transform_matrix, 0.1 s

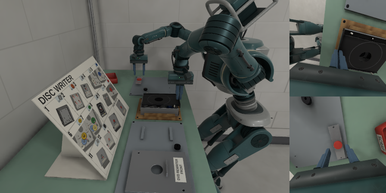R 524 -204 57, 1 0 -100, 100 1 1, 47. L 294 137 62, 0 0 -100, 100 1 0, 3. Base. Camera 385 914 448, 8 -89 -45, -100 -9 -1
right matrix: -0.014 1.000 0.009 0.524 1.000 0.014 0.001 -0.204 0.001 0.009 -1.000 0.057; gripper: 0.047
left matrix: -0.012 1.000 -0.004 0.294 1.000 0.012 0.000 0.137 0.000 -0.004 -1.000 0.062; gripper: 0.003
base: 0.000 0.000 0.000

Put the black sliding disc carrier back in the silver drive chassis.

right matrix: -0.013 1.000 0.007 0.523 1.000 0.013 0.002 -0.203 0.002 0.007 -1.000 0.033
left matrix: -0.012 1.000 -0.005 0.294 1.000 0.012 0.000 0.137 0.000 -0.005 -1.000 0.052; gripper: 0.000
